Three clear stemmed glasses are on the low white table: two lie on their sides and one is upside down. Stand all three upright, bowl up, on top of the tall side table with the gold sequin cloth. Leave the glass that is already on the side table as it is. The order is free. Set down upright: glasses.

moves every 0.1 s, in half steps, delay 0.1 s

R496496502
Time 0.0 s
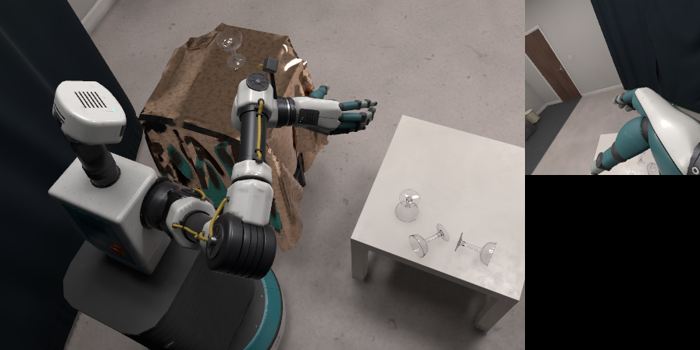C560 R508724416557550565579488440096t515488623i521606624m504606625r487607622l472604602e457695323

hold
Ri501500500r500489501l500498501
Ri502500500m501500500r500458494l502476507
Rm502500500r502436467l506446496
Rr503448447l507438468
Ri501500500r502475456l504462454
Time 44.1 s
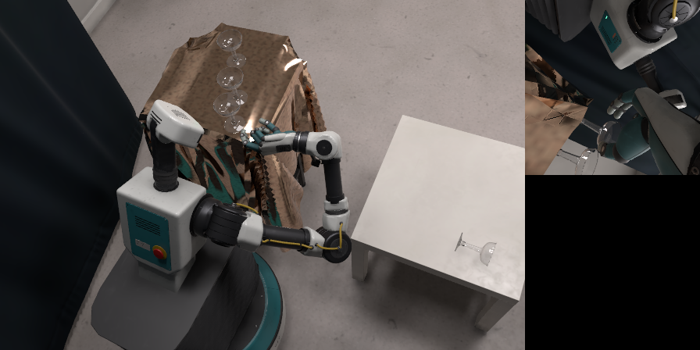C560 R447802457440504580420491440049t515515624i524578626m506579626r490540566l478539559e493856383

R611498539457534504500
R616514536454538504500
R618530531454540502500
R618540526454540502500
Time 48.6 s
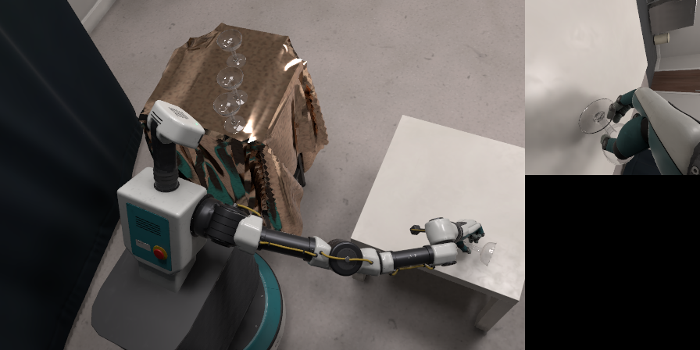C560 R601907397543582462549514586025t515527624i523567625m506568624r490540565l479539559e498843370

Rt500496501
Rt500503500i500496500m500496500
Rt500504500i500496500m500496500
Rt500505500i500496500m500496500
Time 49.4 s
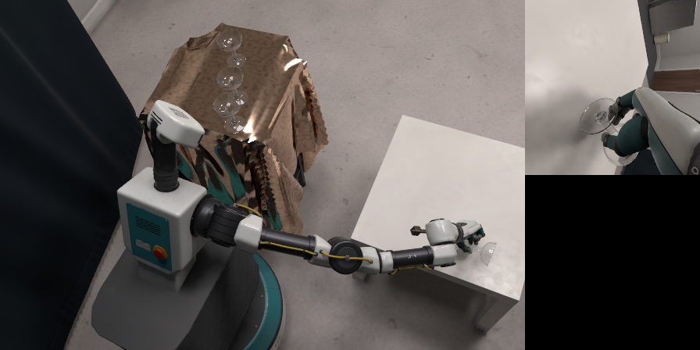C560 R602907397543582462549514586017t515531624i524562625m506563625r490540566l479539559e498843371

Rt500503500i500496500m500496500
Rt499501500i500495500m500496500
Rt500502500i500499500m500499500
Rt501509497i499497498m500498498r500500499l500500499
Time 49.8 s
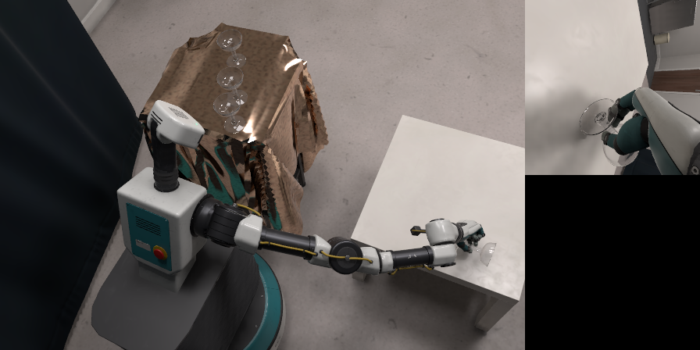C560 R602907397543582462549514586013t515531625i524559626m506559625r490540566l479539559e498843371

Rt502516495i499495498m500495497r500500497l501500497
R495490498t502518494i498493497m499493497
R493476499t501515495i498492497r500500497
R494458501m499492497r500500497l501500498
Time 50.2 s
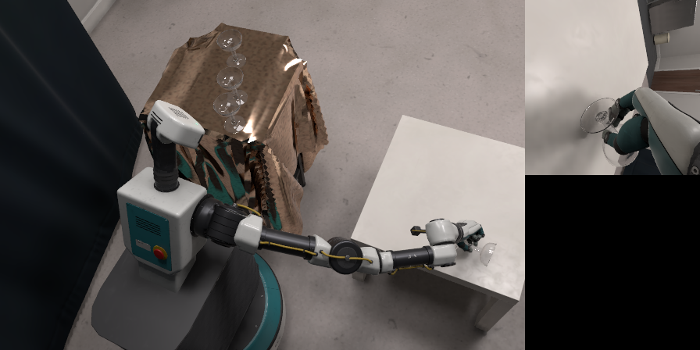C560 R601907397543582462549514586010t516535624i524559625m506559625r490540563l479539557e498843370

R492436502l500500498
R492424502t501515495r500500497l500500498
R492422502498500501500r500500497l500500498
R492434502
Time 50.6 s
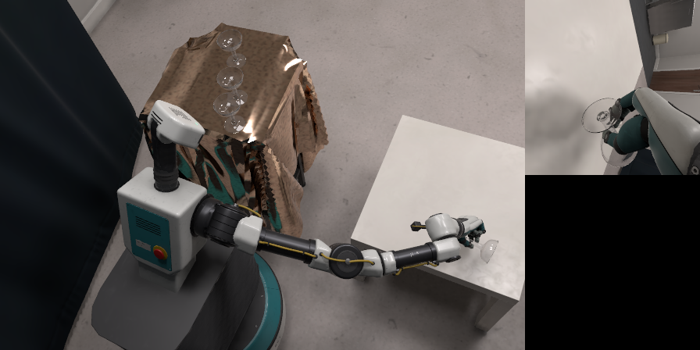C560 R601896397543582462549514586009t516534624i523559625m506559625r490540560l479539555e499836363

R494458501r500501497l500501498
hold
hold
Rt500515495r499501499l500501499
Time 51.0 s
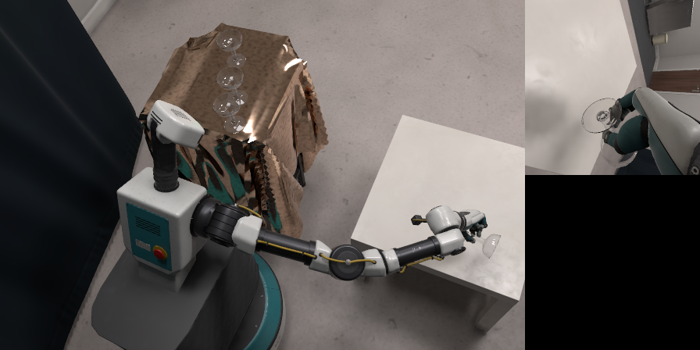C560 R601889398543582462549515586009t516534624i523559625m506559625r490541557l479540552e499834362

R495494498
hold
Rr500502499l500501499
R491496505498494501500
